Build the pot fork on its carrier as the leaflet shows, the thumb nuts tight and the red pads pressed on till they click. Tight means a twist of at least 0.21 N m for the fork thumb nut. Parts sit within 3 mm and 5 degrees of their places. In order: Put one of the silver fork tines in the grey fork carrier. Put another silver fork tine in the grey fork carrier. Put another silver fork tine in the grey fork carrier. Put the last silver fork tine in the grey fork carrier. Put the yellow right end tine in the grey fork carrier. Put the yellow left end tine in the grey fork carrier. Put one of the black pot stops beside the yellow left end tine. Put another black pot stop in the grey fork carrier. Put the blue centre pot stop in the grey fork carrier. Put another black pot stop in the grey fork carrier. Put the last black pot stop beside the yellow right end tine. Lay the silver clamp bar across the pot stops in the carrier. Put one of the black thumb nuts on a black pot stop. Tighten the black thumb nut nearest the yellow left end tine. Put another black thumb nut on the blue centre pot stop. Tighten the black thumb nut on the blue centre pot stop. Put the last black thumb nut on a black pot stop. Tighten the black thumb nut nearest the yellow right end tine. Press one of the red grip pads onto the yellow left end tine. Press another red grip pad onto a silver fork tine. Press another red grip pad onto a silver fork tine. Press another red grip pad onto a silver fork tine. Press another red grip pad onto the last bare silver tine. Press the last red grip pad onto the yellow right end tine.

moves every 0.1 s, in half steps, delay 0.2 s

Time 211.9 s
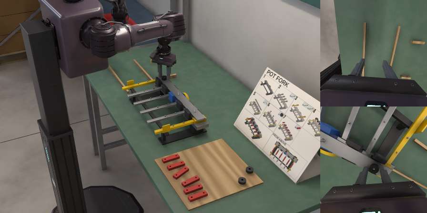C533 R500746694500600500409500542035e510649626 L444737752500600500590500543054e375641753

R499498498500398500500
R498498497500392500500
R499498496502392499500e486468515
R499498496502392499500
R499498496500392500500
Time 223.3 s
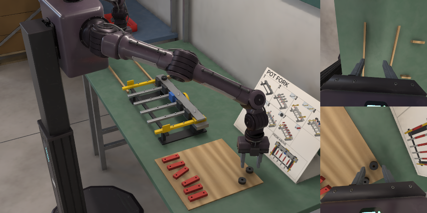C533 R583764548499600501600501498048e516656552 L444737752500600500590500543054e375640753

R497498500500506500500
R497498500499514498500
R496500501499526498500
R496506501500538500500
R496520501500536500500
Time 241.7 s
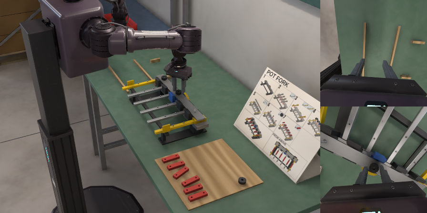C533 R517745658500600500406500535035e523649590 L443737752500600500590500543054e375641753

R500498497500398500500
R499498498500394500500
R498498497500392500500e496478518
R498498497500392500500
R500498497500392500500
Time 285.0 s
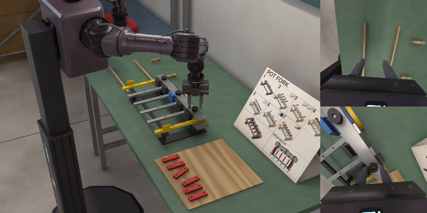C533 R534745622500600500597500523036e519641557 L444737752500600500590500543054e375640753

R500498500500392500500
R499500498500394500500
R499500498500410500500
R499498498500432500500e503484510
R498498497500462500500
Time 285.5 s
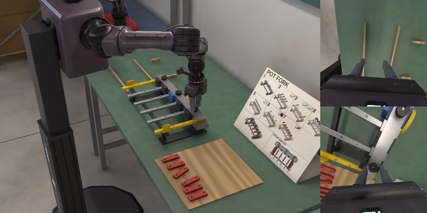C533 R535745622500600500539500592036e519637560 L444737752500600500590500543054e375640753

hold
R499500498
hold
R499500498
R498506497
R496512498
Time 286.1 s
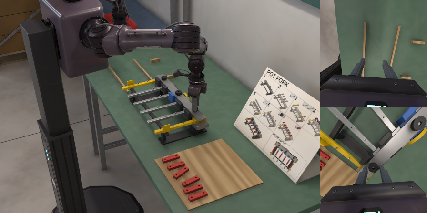C533 R535745622500600500529500596036e520635561 L444737752500600500590500543054e375640753

R496512498
R499510498
hold
hold
R499498498500500500464
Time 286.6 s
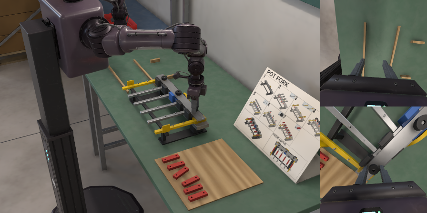C533 R534747622500600500529500596036e520637562 L444737752500600500590500543054e375640753

hold
hold
hold
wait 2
R499498498500504500500
R499498498500522500500
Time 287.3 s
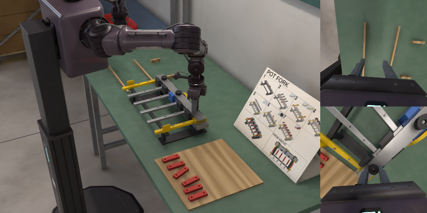C533 R534747622500600500529500596028e520637562 L444737752500600500590500543054e375640753

R499498498500546500500
R499498498500574500500
R499498498502596499500
R499498498502604499500
R500498500500604500500e500512497
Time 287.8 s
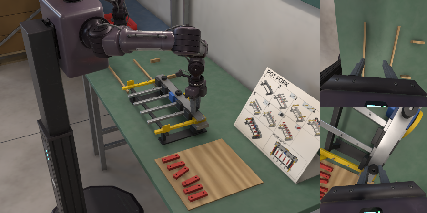C533 R534747622500600500574500567028e520640560 L444737752500600500590500543054e375640753

R500498500500604500500
R500498500499604498500
R500498500499606498500
R501498502502606499500e499510498
R503498500502604499500
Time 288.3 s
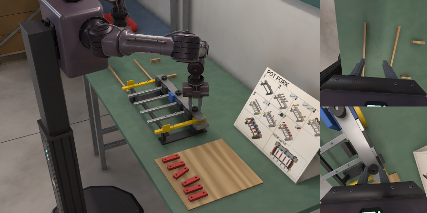C533 R534747622499600499596500474028e519644558 L444737752500600500590500543054e375640753

R503498500500604497500
R503498500499606498500
R504498499500606500500
R502498499500604497500e500510500
R502498499500604497500
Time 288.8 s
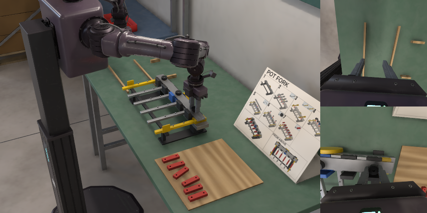C533 R534747622499600499539500408027e519648557 L443737752500600500590500543054e376639753

R503498498499604498500
R503498498499606498500e500506500
R503498498499606498500
R502498496499604498500
R502498496499604498500
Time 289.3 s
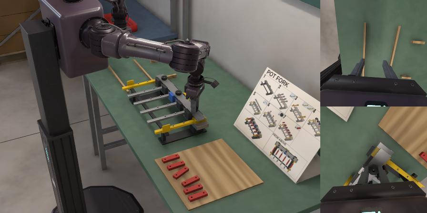C533 R534748622499600500443500418027e518650555 L443737752500600500590500543054e375640753

R502498496499606498500
R502498496497606500500e502508506
R502498496498604501500
R500498497498604501500
R500496497498602501500e502506506
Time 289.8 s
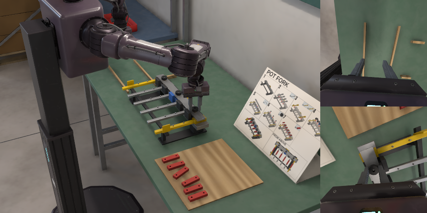C533 R534748622500600500401500513027e518654554 L443737752500600500590500543054e375640753

R500496497500584500500
R500496497500560500510
R500496497500532500508
hold
hold
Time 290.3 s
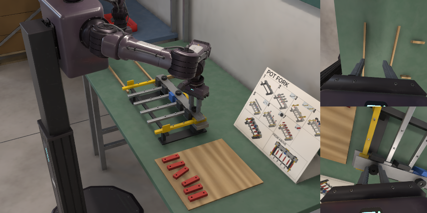C533 R534748622500600500430500571027e517655554 L444737752500600500590500543054e375640753

hold
hold
R498498497500498500500
R498490497500488500500
R497482500500472500500e505482506
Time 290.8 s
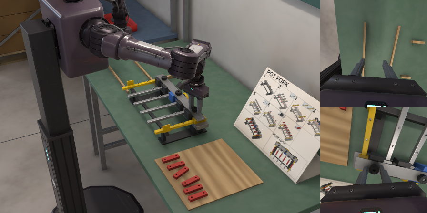C533 R534747622500600500430500571035e517655554 L444737752500600500590500543054e375640753

R497486500500448500500e507472510
R499496498500428500500e507482513
R499500498500412500500
R499500498500398500500
R499498498500392500500
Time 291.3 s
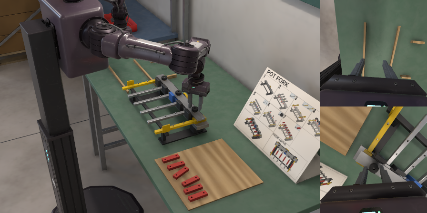C533 R534745622500600500401500515035e518651555 L444737752500600500590500543054e375640753

R499498498500392500500e504488509
R498498497500392500500
R499498498500392500500
R499500498500392500500e502488506
R499498498502392499500
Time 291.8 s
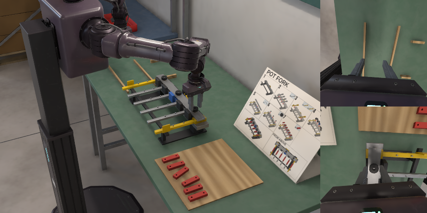C533 R534745622500600499429499429035e519648556 L444737752500600500590500543054e375640753

R499498498500392500500e504486509
R498498497500392500500
R499500498501392502500
R498500497501392502500
R499498498500392500500
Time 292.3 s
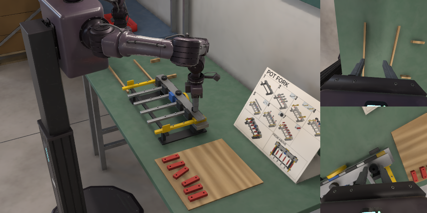C533 R534745622500600500525500403035e519645557 L444737752500600500590500543054e375640753

R499498498502392499500
R497498500502392499500
R498500497500392500500e504484512
R499498498500390500500
R499498498500392500500
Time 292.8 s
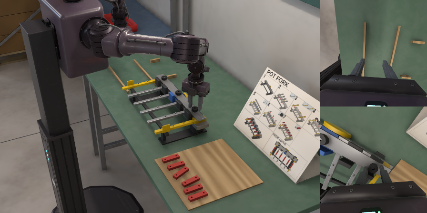C533 R534745622500600500598500482035e519642558 L444737752500600500590500543054e375640753

R499500498500392500500
R499500498500392500500e503482510
R499498498500392500500
R499498498501396502500
R498498497500410500500
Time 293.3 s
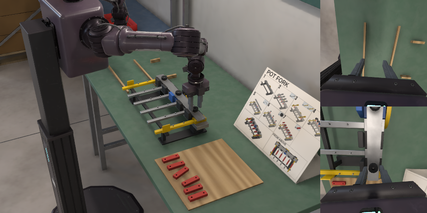C533 R534745622500600500573500569035e520637560 L444737752500600500590500543054e375639753

R499498498500432500500
R499500498500462500500
hold
hold
hold
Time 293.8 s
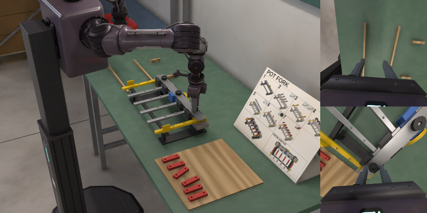C533 R534745622500600500528500596035e520635561 L444737752500600500590500543054e375639753

R498504497
R498512497
R499512498
R500508500
R499504498
hold
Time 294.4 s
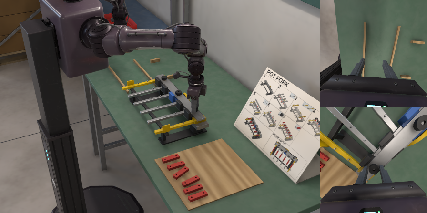C533 R534747622500600500529500596035e520637562 L444737752500600500590500543054e375639753

hold
R499498498500500500465
hold
hold
hold
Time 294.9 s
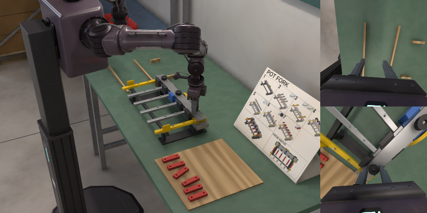C533 R534748622500600500529500596031e520637562 L444737752500600500590500543054e375639753

R499498498500504500500
R499498498500522500500e501498509
R499498498500548500500
R499498498500574500500
R499500498500594500500
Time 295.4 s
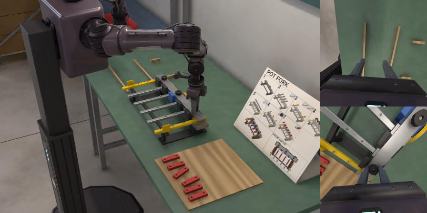C533 R534748622500600500546500589028e520637562 L443737752500600500590500543054e375640753

R499498498500602500500e499534488
R499498498500604500500
R500498500500606500500
R500498500500606500500
R500498500500604500500
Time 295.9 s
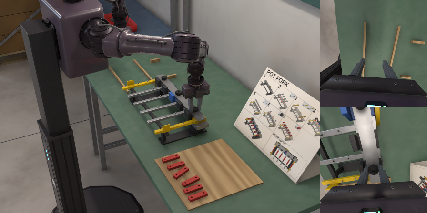C533 R534748622499600500600501503028e519644558 L444737752500600500590500543054e375640753

R502498499500604500500e503512500
R502498499499606498500
R502498499499606498500e504500505
R502498499499604498500
R502498499499604498500
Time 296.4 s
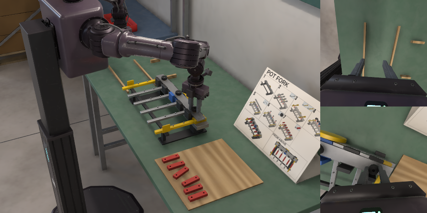C533 R534748622499600500564500423028e519647557 L443737752500600500590500543054e375640753

R503498498499606498500
R503498498499604498500
R503498498499604498500e500506500
R503498498499606498500
R503498498499606498500
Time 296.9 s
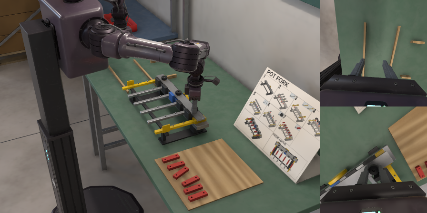C533 R534748622499600500461500408028e518650556 L443737752500600500590500543054e375640753

R502498496499604498500
R502498496499604498500e502504506
R502498496500604500500
R502498496500606500500
R502498496498606501500
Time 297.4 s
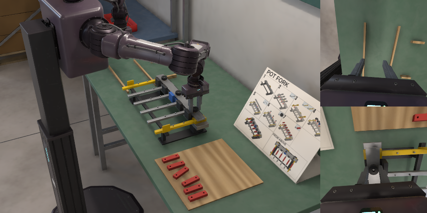C533 R534748622500600500404500473028e518652555 L443737752500600500590500543054e375640753

R502498496498604501500
R502498496500600500500
R499498496500584500500e501506504
R499498496500562500510
R499498496500532500507
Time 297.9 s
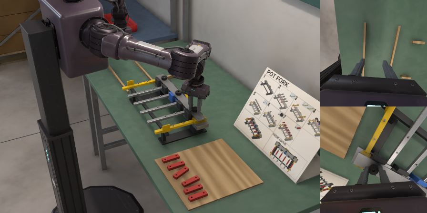C533 R534748622500600500421500562028e517656554 L444737752500600500590500543054e375640753

R499498496500510500500
hold
R499496498500496500500
R499488498500486500500
R497482500500472500500e505482506
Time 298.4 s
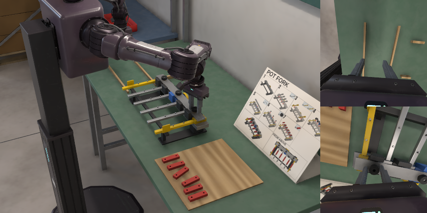C533 R534747622500600500431500572035e517656554 L444737752500600500590500543054e375640753

R497488500500450500500e507472510
R499494498500428500500e507480513
R499498498500410500500
R499500498500398500500
R498500497500392500500
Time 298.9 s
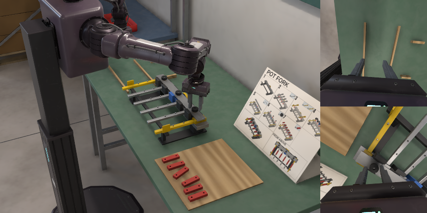C533 R534745622500600500401500515035e518651555 L444737752500600500590500543054e375639753

R499498498502392499500e504484505
R499498498502392499500
R499498498500392500500
R497498500500392500500
R499500498500392500500
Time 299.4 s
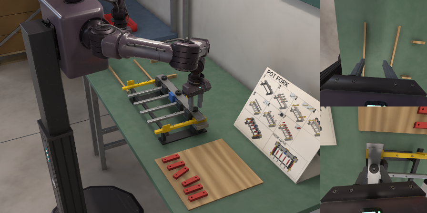C533 R534745622500600500429500430035e518648555 L443737752500600500590500543054e375640753

R498500497500392500500e504486509
R498498497500392500500
R499498498500392500500
R499500498500392500500
R499498498501392502500
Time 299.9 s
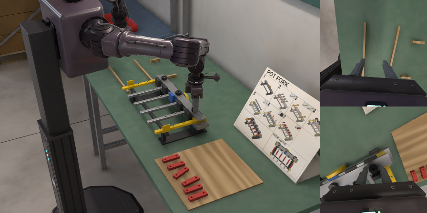C533 R534745622500600499535499406035e519645557 L444737752500600500590500543054e375640753

R499498498501392502500
R499498498502392499500
R497500500502392499500
R498500497500392500500e503484515
R499498498500392500500
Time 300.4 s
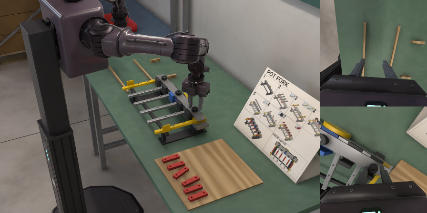C533 R534745622500600500598500482035e519643557 L444737752500600500590500543054e375640753

R499498498500392500500
R499498498501392502500
R498498497501392502500e503482510
R500498497500394500500
R499500498500410500500
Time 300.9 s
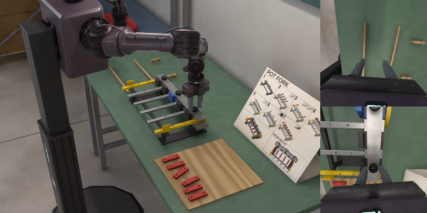C533 R534745622500600500566500576035e519638559 L444737752500600500590500543054e375640753

R499500498500432500500
R499498498500462500500
hold
hold
hold
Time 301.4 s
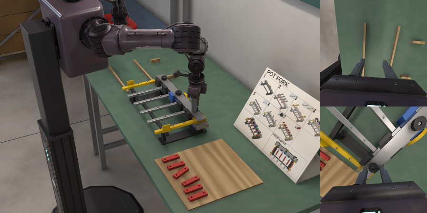C533 R534745622500600500528500596035e520636561 L444737752500600500590500543054e375639753

R499506498
R499512498
R498512497
R499508498
R499504498
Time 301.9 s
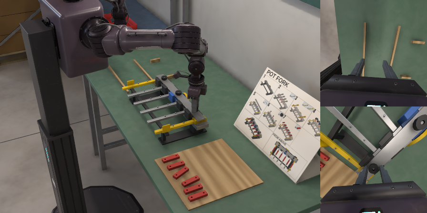C533 R534747622499600499529501596035e520637562 L444737752500600500590500543054e375639753

hold
hold
R498498497502500499464
hold
R499500498
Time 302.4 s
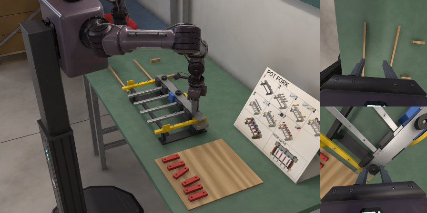C533 R534748622500600500529500596035e520637561 L444737752500600500590500543054e375639753

hold
hold
hold
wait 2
R499498498500512500500
R499498498500534500500
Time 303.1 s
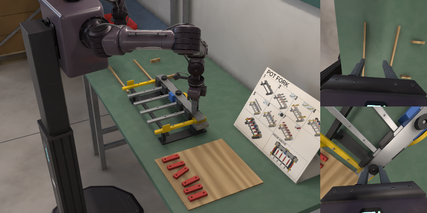C533 R534748622500600500529500596029e520637561 L444737752500600500590500543054e375639753

R499498498500562500500
R499498498500586500500e501510502
R497498500500598500500e500520497
R499498498500604500500
R500498500500606500500
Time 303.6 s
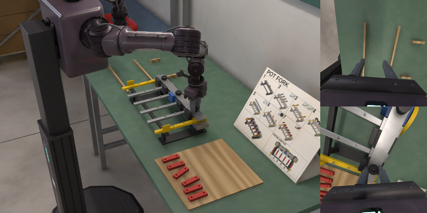C533 R534748622500600500574500567029e520640559 L444737752500600500590500543054e375640753

R500498500500604500500
R500498500500604500500
R500498500500606500500
R501498502500606500500
R503498500500604500500e501506502
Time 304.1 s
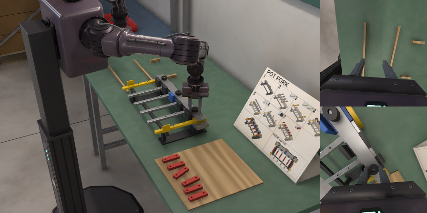C533 R534748622500600500597500474029e519646557 L444737752500600500590500543054e375640753

R503498500500604500500
R503498500500606500500
R504498499502606499500e500508500
R504498499500604497500
R503498498499604498500
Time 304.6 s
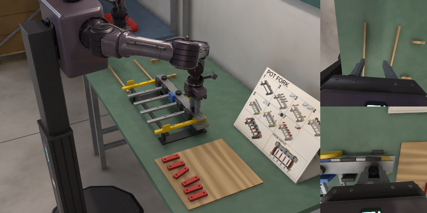C533 R534748622499600500530500404029e519648556 L443737752500600500590500543054e375640753

R503498498499604498500
R503498498499606498500
R503496498499606498500e500506500
R504496495499604498500
R504496495497604500500
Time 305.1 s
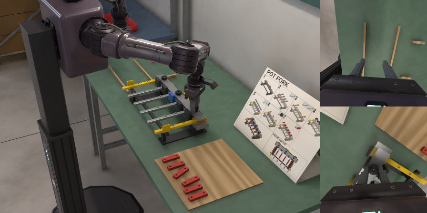C533 R534748622499600501435500424029e518652555 L443737752500600500590500543054e375640753

R502496496497606500500
R502496496499606498500
R501496494500604500500e501504504
R501496494500604500500
R501496494500594500500
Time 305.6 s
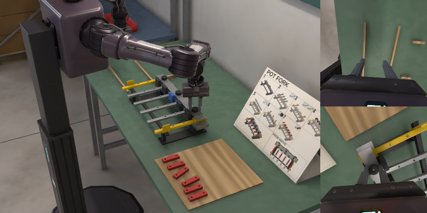C533 R534748622500600500401500513029e518655555 L444737752500600500590500543054e375640753

R499496496500574500500
R499496496500546500510
R499496496500520500507
hold
hold
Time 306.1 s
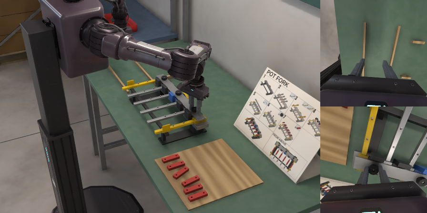C533 R534748622500600501431499572029e517656554 L444737752500600500590500543054e375640753

R499494498500492500500
R499486498500480500500e505486506
R497484500500460500500e507474510
R499490498500438500500e506476508
R499496498500420500500
